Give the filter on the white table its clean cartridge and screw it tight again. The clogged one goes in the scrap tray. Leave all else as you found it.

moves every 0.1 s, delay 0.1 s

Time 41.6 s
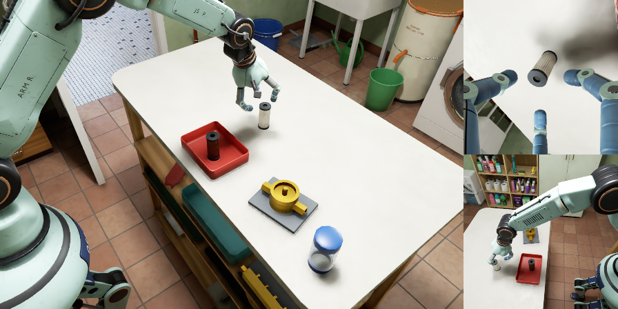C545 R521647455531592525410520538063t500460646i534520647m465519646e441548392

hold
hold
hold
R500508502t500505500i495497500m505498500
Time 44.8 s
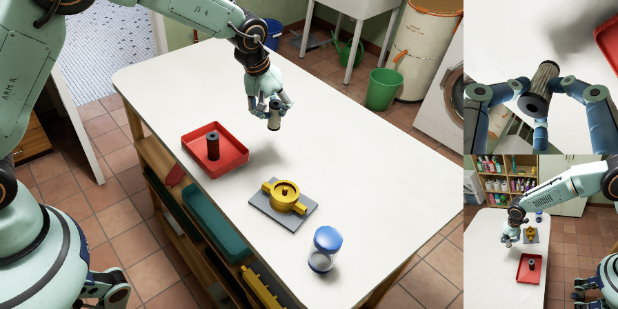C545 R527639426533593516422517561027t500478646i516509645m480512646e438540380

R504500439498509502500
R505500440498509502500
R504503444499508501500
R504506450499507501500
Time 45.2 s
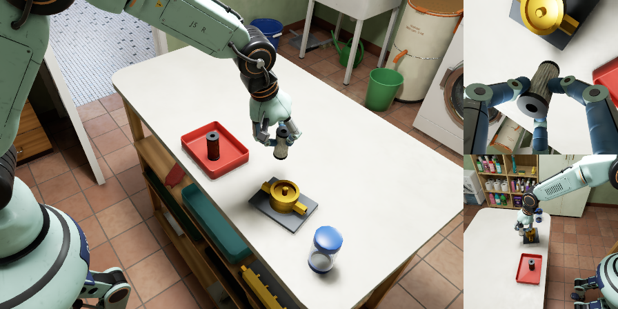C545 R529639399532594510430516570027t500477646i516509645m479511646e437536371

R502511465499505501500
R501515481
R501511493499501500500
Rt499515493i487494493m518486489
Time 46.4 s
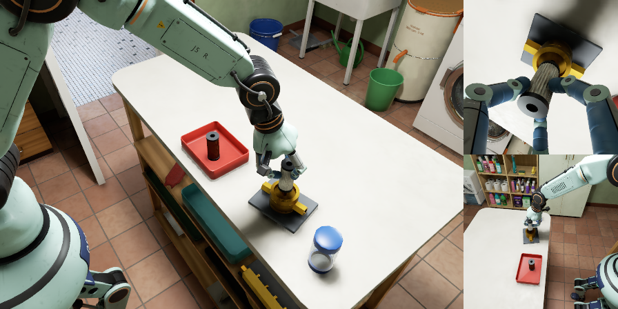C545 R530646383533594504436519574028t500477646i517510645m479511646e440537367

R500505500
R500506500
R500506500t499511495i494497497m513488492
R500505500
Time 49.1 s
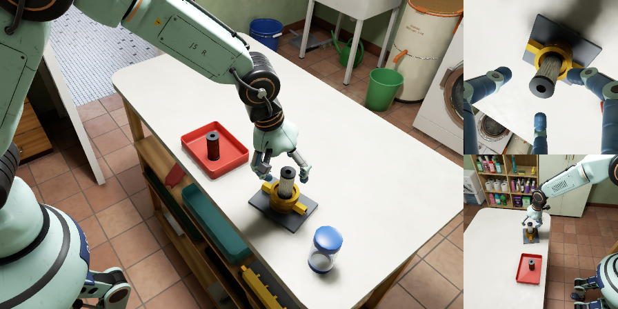C545 R530642381533594504435519573079t500451647i540523647m459523647e439536366

R517485466496490509500
R523495455496486512500
R525502450496484512500
R525507449496483512500
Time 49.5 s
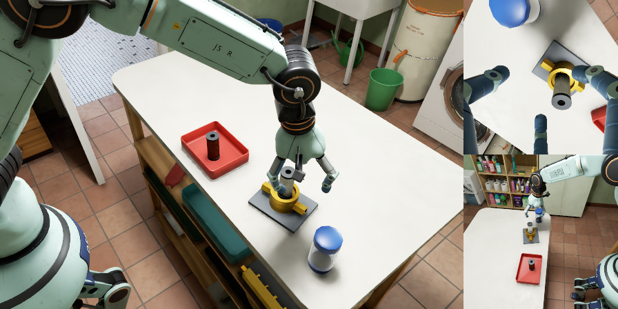C545 R538636366519598503421513560083t500450647i543525647m457525647e444539362

R523509451496484512500
R519509460497487510500
R514507471499491507500
R507504484499495504500
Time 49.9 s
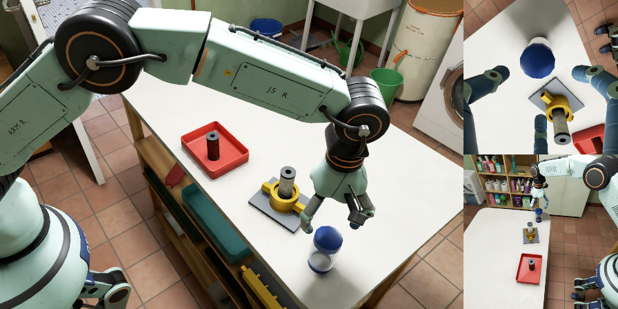C545 R547640347502600501409502541083t500450647i543525647m457525647e460554353

R502502494499498501500
hold
R500500501
Rt500504500i497498500m503498500
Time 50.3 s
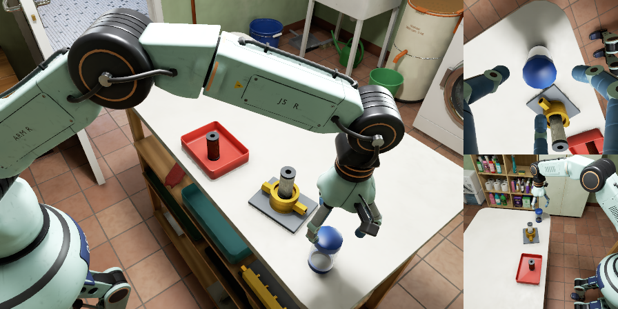C545 R548640344500600500407500538083t500450647i543525647m457525647e463558351

R501506500t500505500i496498500m504497500
R501513499t500505500i496498500
R501519499t500505500i495498500m504498500
R500523499t500505500i496498500m505498500
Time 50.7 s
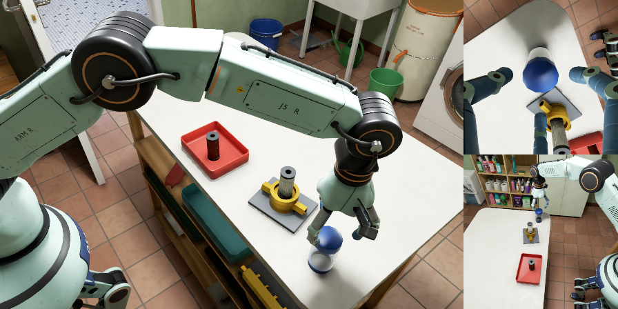C545 R548644344500600500407500538075t500455647i540523647m461522647e464559351

R500523499t500505500i496497500m505498500
R500520500t500505500i496497500m504497500
R500513500t500506500i495497500m504497500
R500507500t500506500i495498500m504497500
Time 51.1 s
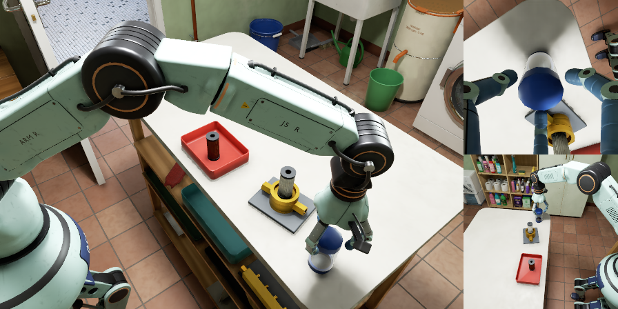C545 R548653344500600500408500538064t500461647i535520647m465520647e466562351

R500503500t500506500i495498500m505498500
Rt500506500i495497500m505498500
Rt500501500i495497500m505497500
Rt500504499i496497499m504497499
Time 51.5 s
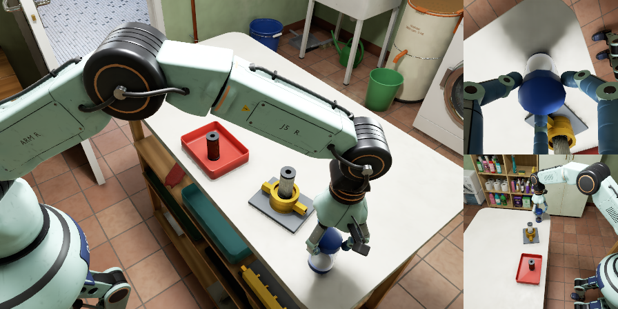C545 R548654344500600500408500538053t500467647i530518647m469518647e466563351

Rt500516494i481489492m519489492
Rt500528488i468482483m532482483
Rt500533484i462479477m538478477
Ri463479477
Rt500530485
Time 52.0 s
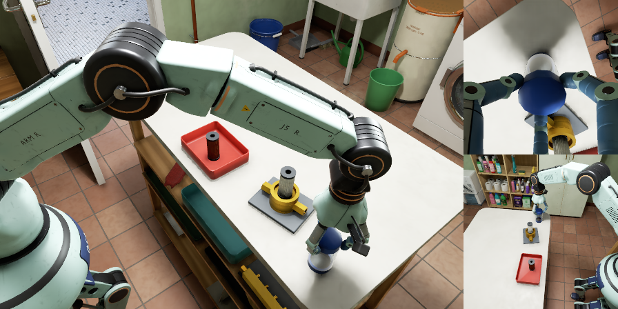C545 R548655344500600500408500538049t500469646i528517646m471517646e466563351

Rt500530486i464477477
hold
hold
R500486500
R500470500
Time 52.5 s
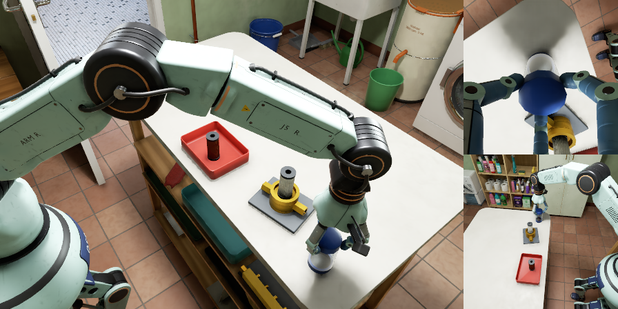C545 R548655344500600500408500538049t500469646i529517646m471517646e466563351

R500454500
R499444502
R497440509500498500500
R494443517500496500500
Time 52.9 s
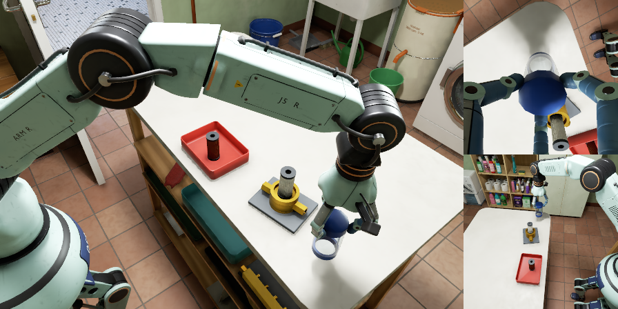C545 R548640344500600500408500538049t500469646i529517646m471517646e463557351

R489454529500493500500
R484469539500491501500
R480482549500489501500
R478493555500487500500
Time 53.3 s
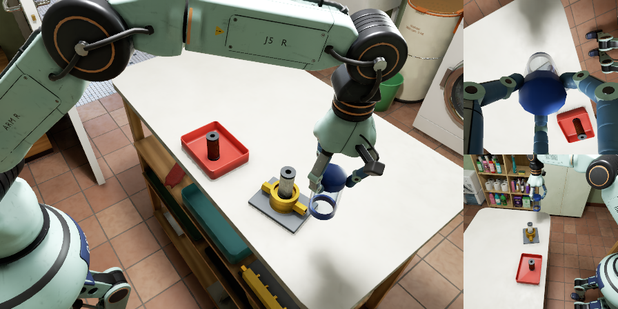C545 R543617356501600499404501529049t500469646i529517646m471517646e456550356

R477500555501487500500
R480504548501489501500
R486511533500492501500
R493516518500495500500
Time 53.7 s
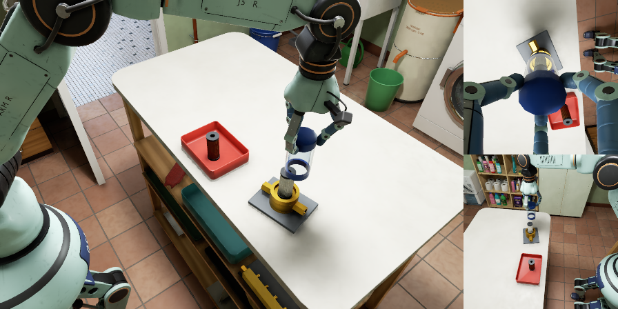C545 R534616378501600500401501511049t500469646i529517646m471517646e448543365

R497511507
hold
R500500500
hold
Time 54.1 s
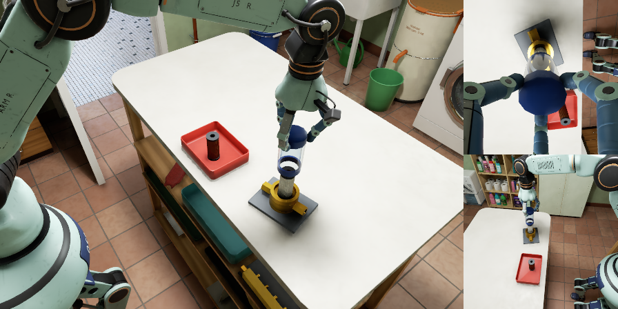C545 R532620383501600500400501507049t500469646i529517646m471517646e447543367

hold
hold
R500501499
R500505499
R499514500
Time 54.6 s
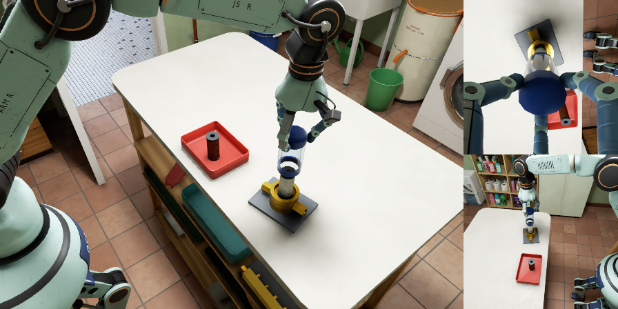C545 R532621383501600500400501507049t500469646i529517646m471517646e447543367

R499522500
R500529500
R500532500
R500529500
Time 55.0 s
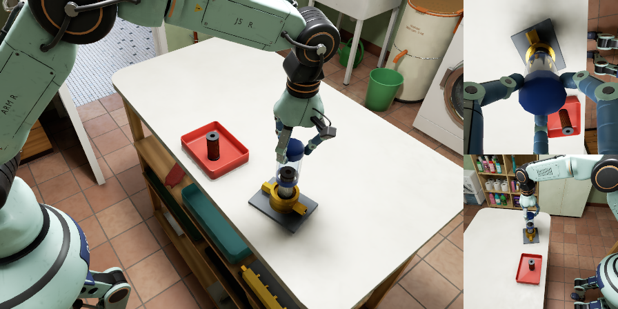C545 R532631383500600500400500507049t500469646i529517646m471517646e449544368

R500522500
R500512500
hold
hold
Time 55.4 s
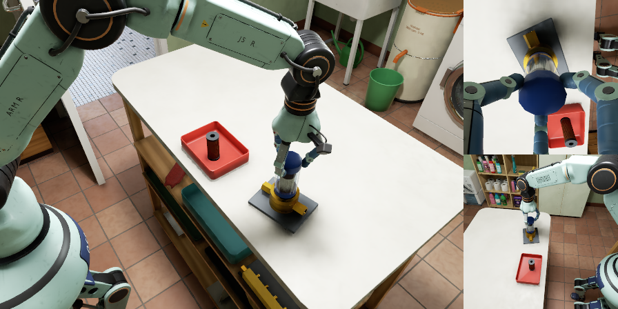C545 R532639383500600500400500507049t500469646i529517646m471517646e451547368

hold
R500501500
R500502500500500501500
R500504501
R500505500500501500500
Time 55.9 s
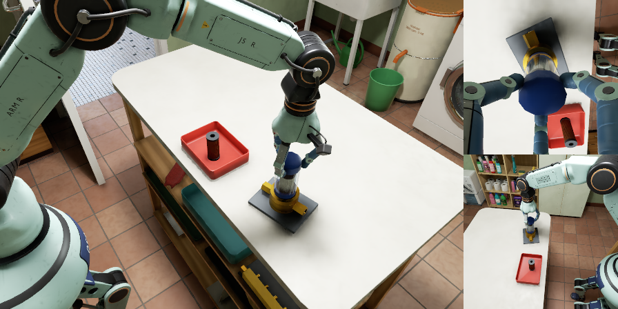C545 R532640383500600500400500507049t500469646i529517646m471517646e451547368

R500503500500508500500
R500503500500517500500
R500503500500528500500
R500503500500538500500
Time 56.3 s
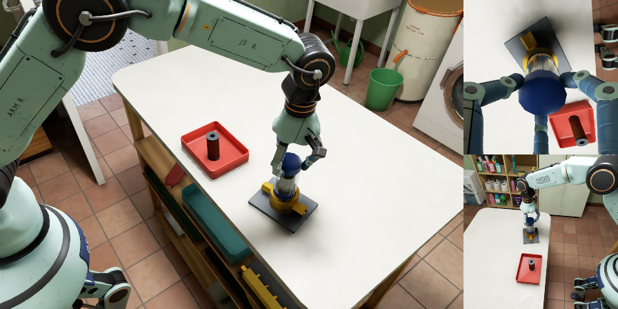C545 R532640383500600500403500524049t500469646i529517646m472517646e452547368

R500503501500548499500
R500503501499556499500
R500503501499560500500i461481477
R501503501500561500500
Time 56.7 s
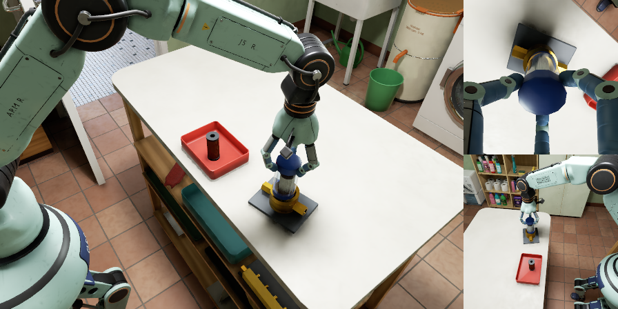C545 R531640383500600500444500583049t500469646i530515646m473518646e452547368

R501503501500561499500
R501503500499561499500
R501503500499560499500
R501503501499560499500
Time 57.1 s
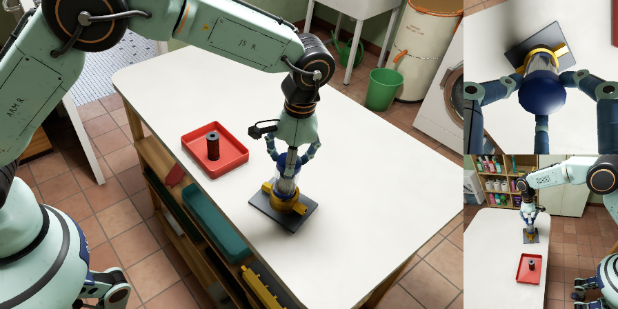C545 R531640383499600500530500595049t500469646i530516646m473518646e452547368

R501503501499561499500
R501503501499561499500t500530487i461482478m535476477
R501503501499561499500
R501503501499561499500
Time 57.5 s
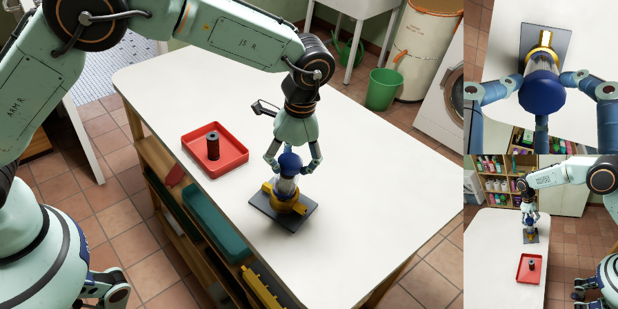C545 R531640383499600500593501536049t500469646i529516646m472517646e452547368

R500503500500561499500
R500503500499561499500
R501502500499561499500
R501502500499560499500
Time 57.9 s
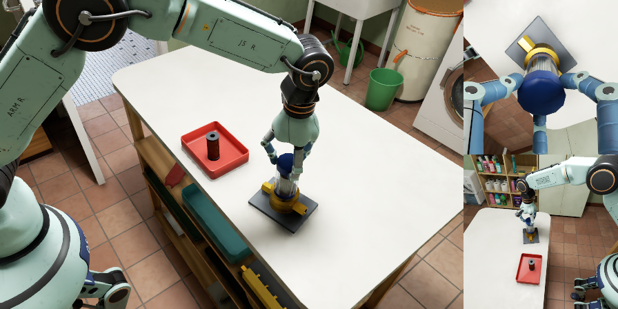C545 R531641383500600500591500459049t500469646i528517646m471515646e452547368

R501502499499560499500t500530486i464479478m538480477
R501502499499561500500
R501502499500561500500
R500502499499560499500
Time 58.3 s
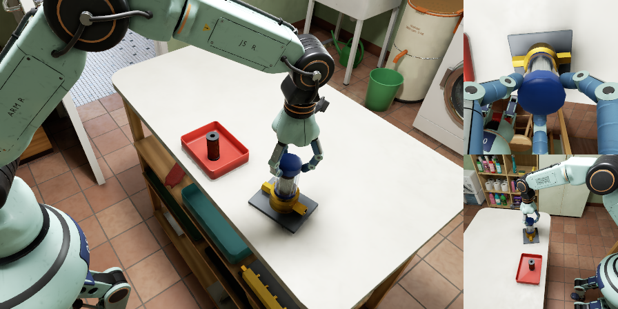C545 R532641383500600500514500401049t500469646i528517646m471516646e452548368

R500502499499560499500
R500502499499556500500
R500501499499535500500
R500501500499513500500
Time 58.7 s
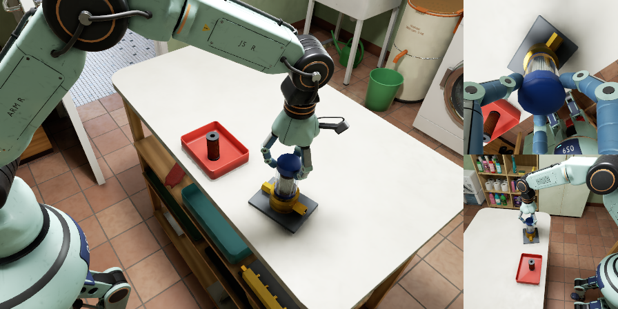C545 R532641383500600500437500423049t500469646i528517646m471516646e452547368

hold
hold
R500502499500502501500t500523491i471484486m530484485
R500502499500505501500t500508498i489494497m511494497
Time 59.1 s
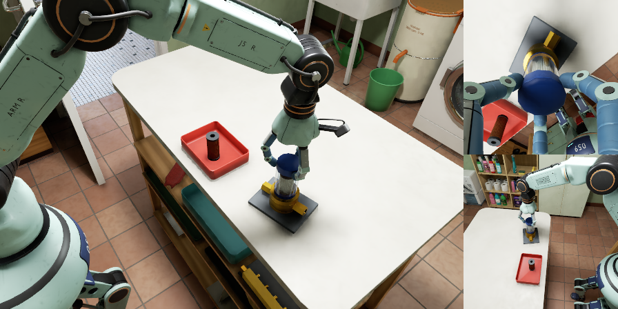C545 R532641383500600500433500426049t500469646i528517646m471516646e452547368

R500502500499503500500t500499500i501500500m499500500
R499502500499496500500t500497500i502501500m498501500
R499502500500476500500t500495500i504502500m496502500
R500501500501456501500t500493500i505503500m495504500
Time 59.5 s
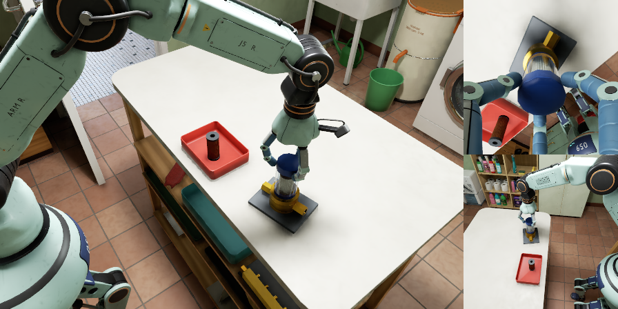C545 R532641383500600500435500424054t500466646i531518646m469517646e452547368

R500499500501446501500t500494500i506503500
R500499499501444500500t500497500i503501500m498502500
R500500500501443500500i501500500
R500500500501443500500
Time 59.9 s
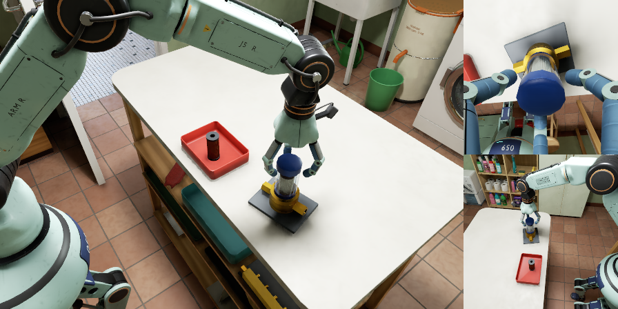C545 R532641383500600500509500400066t500460646i536521646m465520646e452547368

R500500500501443500500
R500500500501442500500
R500500500500442500500
R500500500500442500500
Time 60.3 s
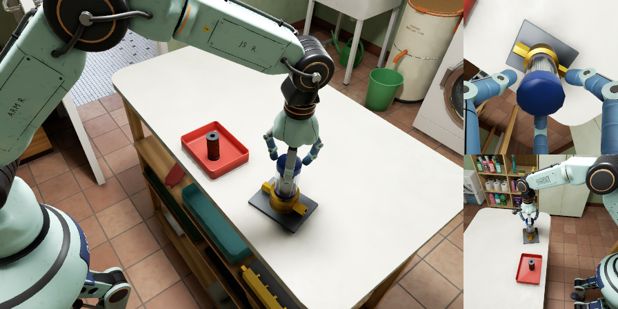C545 R532641383500600500581500442065t500460646i535520646m465520646e452547368

R500500500500442501500
R500500500501443501500
R500500500501443500500
R500500500501442500500
